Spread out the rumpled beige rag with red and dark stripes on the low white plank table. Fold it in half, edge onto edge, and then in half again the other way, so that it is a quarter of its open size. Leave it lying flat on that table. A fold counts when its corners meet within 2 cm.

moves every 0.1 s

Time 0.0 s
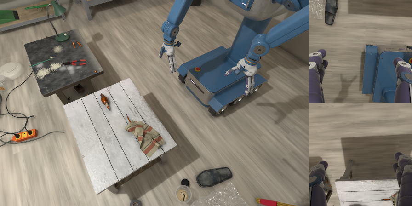C556 R519686454499600500551501414126t500425646i512574647m488574647e560562487 L608668397499600500448500586126t500575645i512426647m488426647e653541388

R502498502t500501500i500499500m500499500 L505500501t500499500i500501500m500501500
R499493498499499500500t500512500i500488500m500488500 L503500494498499500500t500488500i500512500m500512500
R492485496498499502500 L496499482495497501500
R486477495497499503500t500511499i500489499m500489499 L488497472492495503500t500489500i500511500m500511500
R483473494496498504500t500507499i500490499m500490499 L484496466491494504500t500493499i500511499m500511499
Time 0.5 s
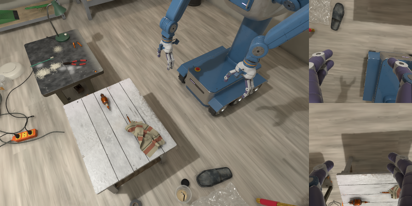C556 R514680452496600498552500415105t500438646i512560647m488560647e560559488 L603668388496600491444505583106t500562646i512439647m488439647e650540389

R481468493496498505500t500506500i500489500m500489500 L481495463490494505500t500494500i500511500m500511500
R480465493495498505500t500506500i500488500m500488500 L477492459488493506500t500494500i500511500m500511500
R479462493495498505500t500506500i500488500m500488500 L474489458487494508500t500494500i500512500m500512500
R478458493495498506500t500507500i500488500m500488500 L470486455487494509500t500493500i500512500m500512500
R479456494495497507500t500508500i500488500m500488500 L469484456488495509500t500492500i500512500m500512500
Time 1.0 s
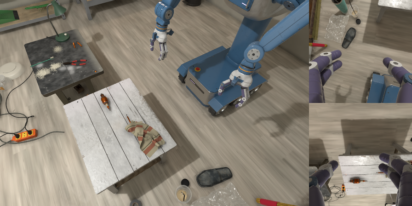C556 R502661448486599489555499417078t500448646i512543647m488543647e561550492 L588663365486595471434514574079t500553646i512457647m488457647e643539392

R479453494495497507500t500509500i500489500m500489500 L467481457487495510500t500491500i500512500m500512500
R480452495495497507500t500509500i500495500m500495500 L465478460487495510500t500491500i500505500m500505500
R480449496494497507500t500509500i500495500m500495500 L462476461487496511500t500491500i500505500m500505500
R482450497494497507500t500509500 L461474465488497511500t500491500
R484449498495497507500t500502500 L460472468489498512500t500500499i500501500m500501500
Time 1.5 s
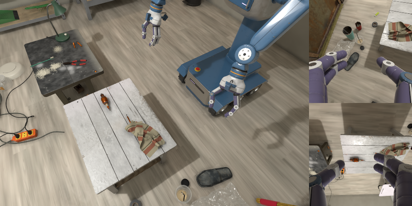C556 R491637445475595479560498420056t500461646i512534647m488534647e564538499 L567651344474583451427516566057t500540646i512466647m488466647e632538397

R486451499495497507500t500510499i500491499m500491499 L461471474490499511500t500493499i500507499m500507499
R488451500495497507500t500504500i500497500m500497500 L461470477491500511500t500495500i500501500m500501500
R490453501495498507500t500512498i500493499m500493499 L462471482491501511500t500495500
R492456501496498506500t500500501i500504500m500504500 L464472486492502511500t500495500i500502500m500502500
R493458501496498506500t500499500 L466473489493502510500t500499500i500499500m500499500
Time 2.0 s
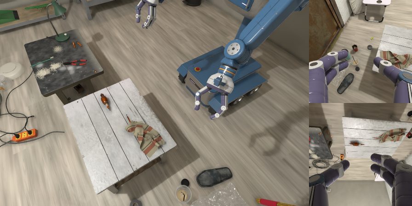C556 R484612445465589471563499423044t500469645i512529646m488529646e568528506 L546636333459569440425511565048t500534645i512469647m488469647e623538402

R494461502496497505500 L469476493494502509500
R496465503497498505500 L472478496495502508500
R497469503497498505500 L476480498496502507500
R499479502 L485486499497501505500
R501490501 L496494501
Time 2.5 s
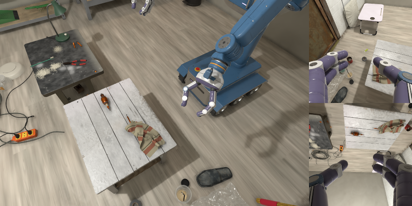C556 R481598446460585465566500425049t500466645i512532646m488532646e572523512 L533626331451560437425508566049t500534645i512468647m488468647e617540406

hold
L503501501
hold
hold
hold
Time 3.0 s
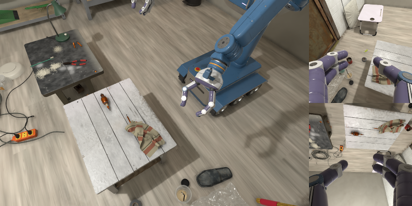C556 R481598446460585465566500425049t500466645i512532646m488532646e572523512 L532626331450559437425508566049t500534645i512468647m488468647e617540406

R503499501 L505500502
R504498502
L505500502
L505500502
hold
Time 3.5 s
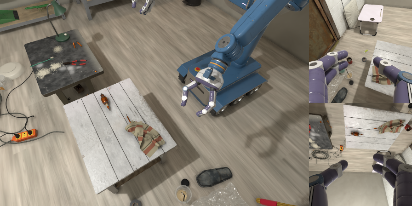C556 R481597446460585465566500425049t500466645i512532646m488532646e572522512 L532626331450559437425508566049t500534645i512468647m488468647e617540406

hold
hold
L500499503500501501500
L490495504501504504500
L477490506503507507500
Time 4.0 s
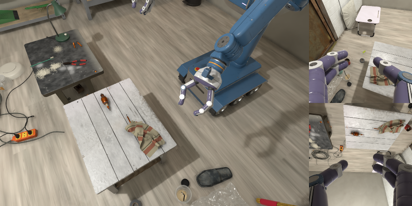C556 R481597446460585465566500425049t500466645i512532646m488532646e572522512 L530625331448559438426506568049t500534645i512468647m488468647e617540406

L466485510505510509500
L460482516507512509500
L458481520509514508500
L457479524511516506500
L465484525512514500500
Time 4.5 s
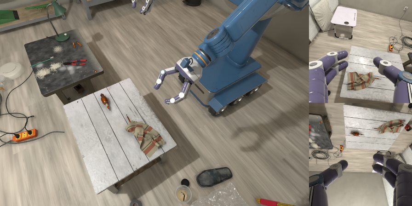C556 R481597446460585465566500425049t500466645i512532646m488532646e572522512 L505614340428558462445485582049t500534645i512467647m488467647e611545407

L477489524512509493500
L490492519511503488500
L503493512509496484500
L514493505506489483500
L521491500502484483500
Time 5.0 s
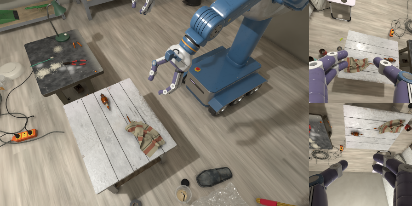C556 R481598446460585465566500425049t500466645i512532646m488532646e572522512 L502611345446579471438486577049t500534645i512467647m488467647e603552410

L525489497499481486500
L527488496498481489500
L526488497497483492500
L521491500497487495500
L516495502498492497500
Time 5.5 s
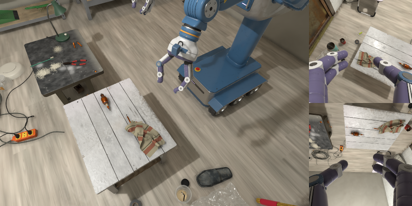C556 R481597446460585465566500425049t500466645i512532646m488532646e572522512 L511606341469584456418500557049t500534645i512467647m488467647e600554413

hold
L509501505
hold
hold
hold
